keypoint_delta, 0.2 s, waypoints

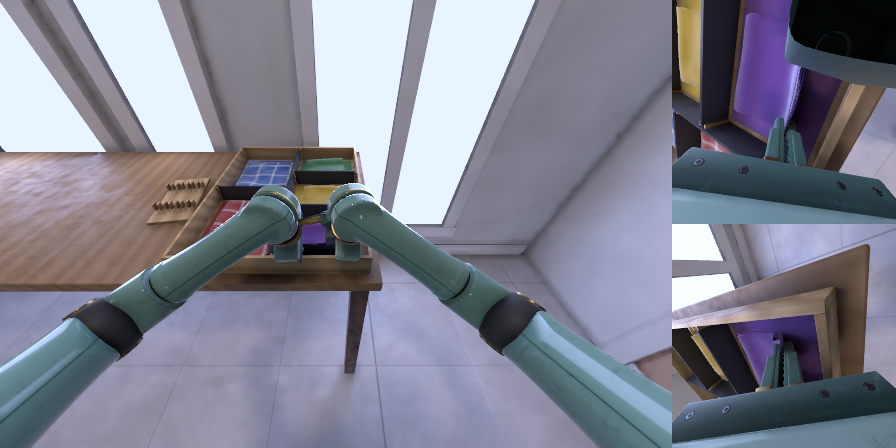R 19 410 378, -5 88 48, -3 48 -88, 3. L -91 411 375, 5 88 48, 3 48 -88, 3. Base. Head 0 42. Camera 447, 0 67 74, 100 0 0

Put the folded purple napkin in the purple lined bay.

R501503501498506488499501495 L500502501500502496500508488 B500500500 E501500
